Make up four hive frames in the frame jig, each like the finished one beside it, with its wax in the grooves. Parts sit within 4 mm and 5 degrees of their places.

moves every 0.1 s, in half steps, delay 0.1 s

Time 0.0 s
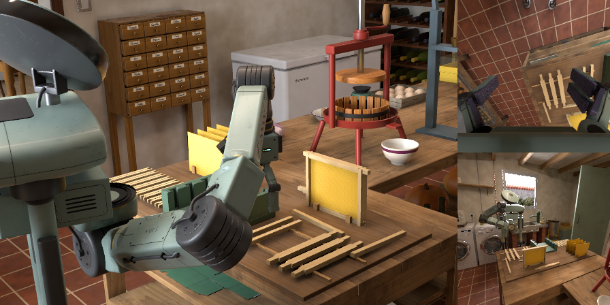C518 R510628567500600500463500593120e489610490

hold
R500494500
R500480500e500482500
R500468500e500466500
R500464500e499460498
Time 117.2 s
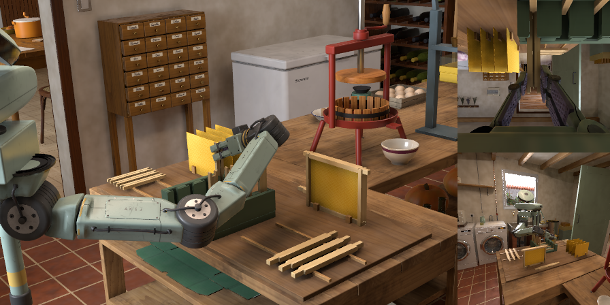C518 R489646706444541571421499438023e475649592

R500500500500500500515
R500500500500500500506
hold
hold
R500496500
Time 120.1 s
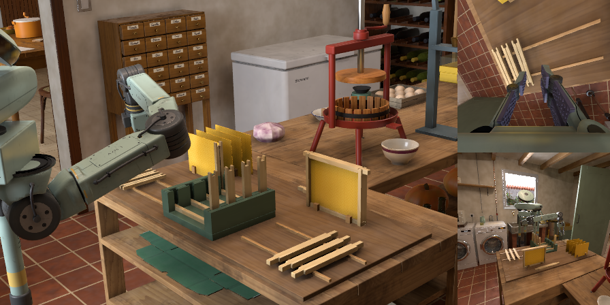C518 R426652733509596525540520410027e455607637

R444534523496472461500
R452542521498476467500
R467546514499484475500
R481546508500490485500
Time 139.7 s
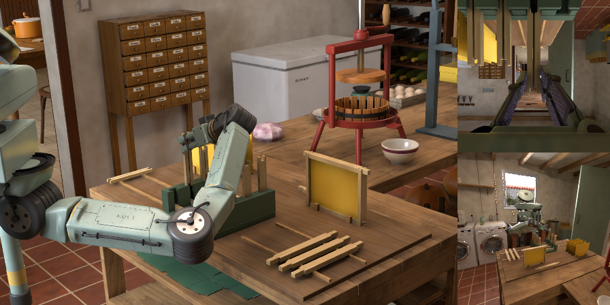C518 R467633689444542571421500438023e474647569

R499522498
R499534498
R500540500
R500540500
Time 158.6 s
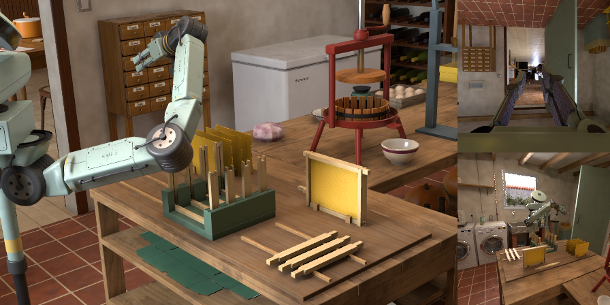C518 R434584738438542566426499432029e459616629

B483546511
B483545512
B483546512
B484545511
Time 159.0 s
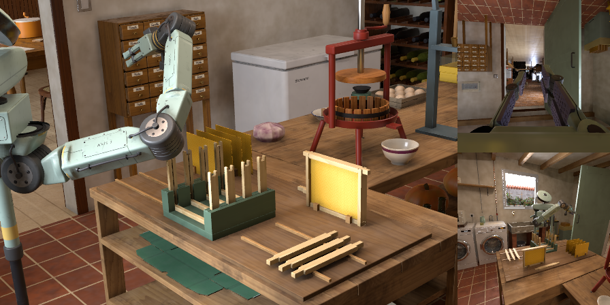C518 R424584761436542564429499430029e452616653

B484545511
B484544511
B484544511
B484542511
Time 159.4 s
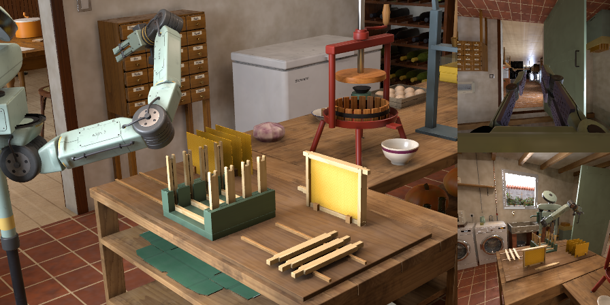C518 R410584787434543562431499427029e442616683

B485541510
B485541510
B486539510
B487536509
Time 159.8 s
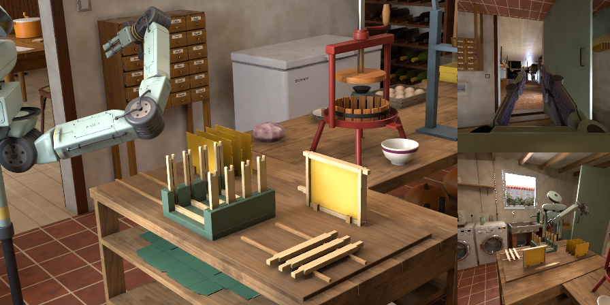C518 R399584808432543560434499425029e434616705

B487535508
B488533508
B489530508
B490527507
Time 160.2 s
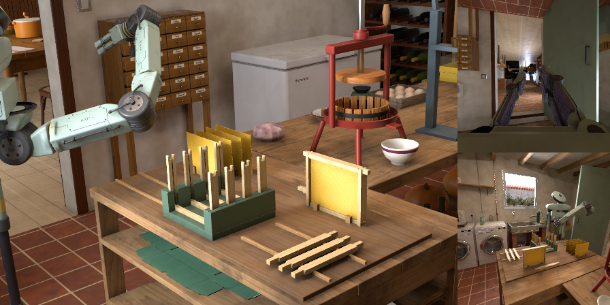C518 R389584825430543558436499423029e427616722

B491525506
B492522506
B493520505
B494517504
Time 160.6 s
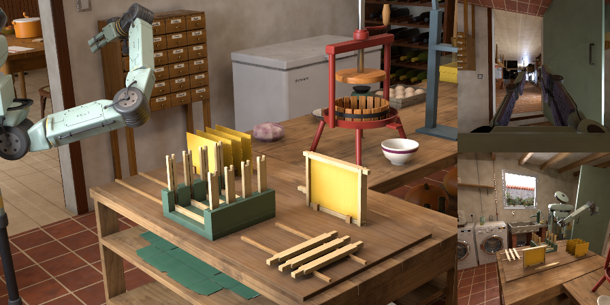C518 R383584835429542557437499422029e423616731

B495514503
B497510503
B498507502
hold
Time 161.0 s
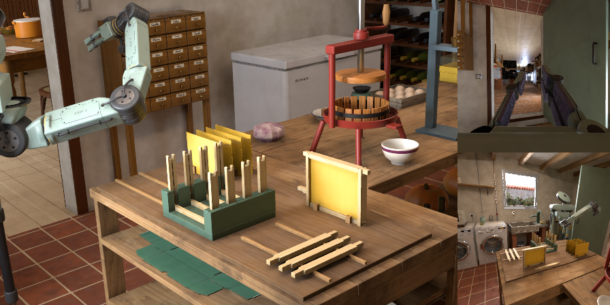C518 R378584842429543556438499422029e420616739

hold
hold
hold
hold
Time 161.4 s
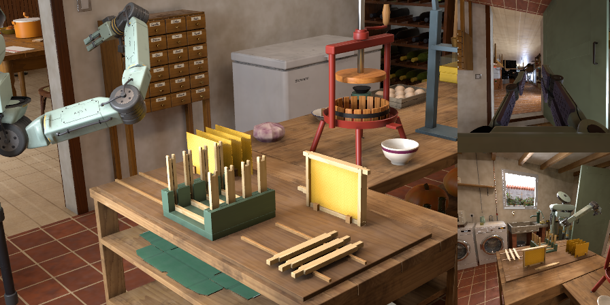C518 R378584843429542556438499422029e420616739

hold
hold
R502490499
R503480497499500498500
R512484486496500495500
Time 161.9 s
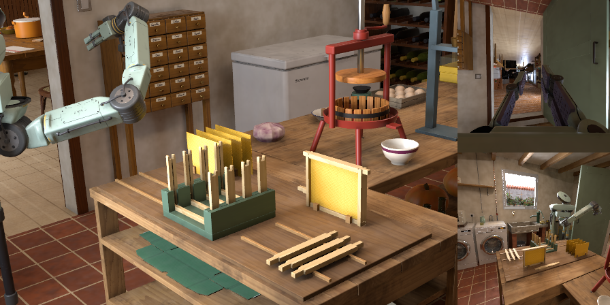C518 R378582843429543556438499422029e419615740

R527498473491502492500
R546520459488502489500
R558540449485502486487
R567556440481502481500
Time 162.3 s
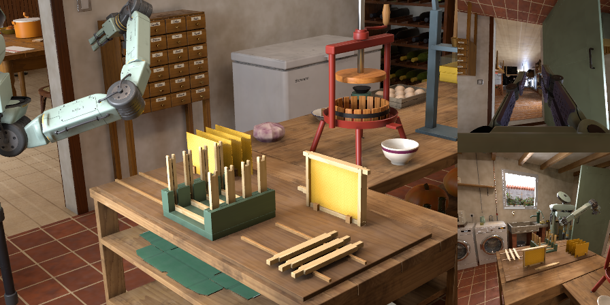C518 R387586834433553553437498423029e419612734

R574562433478502477500
R578564428476504476500e497496455
R580564427473504473500
R584562426472504471500
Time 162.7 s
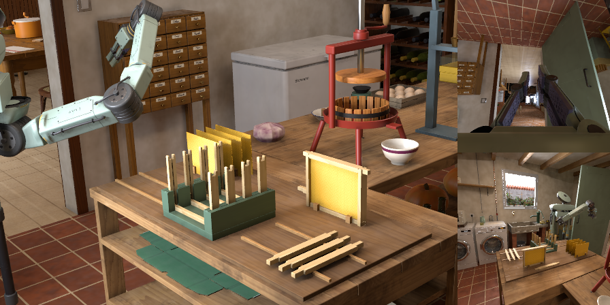C518 R401597821444569546434496425016e418612726

R583554429472502471500e481458458
R586550427470504470500e478450461
R587546429469504468500
R587546429472504469500
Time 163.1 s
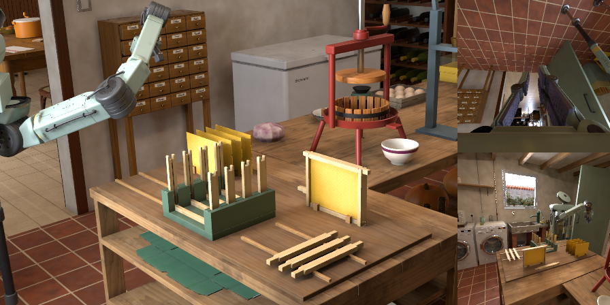C518 R422610803464589528431495428016e414604715

R588548427472504471500
R590550424473504473500e478468469
R588548427475502474500e479470471
R590548424477502474500
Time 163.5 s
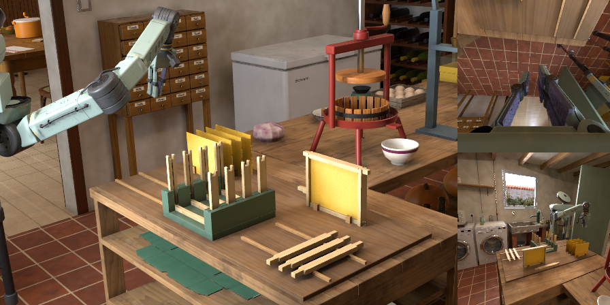C518 R438619789480597513428495430016e412600711

R589548422478504475500
R587542423475504474500
R589536420472504471500
R583524424471504467500
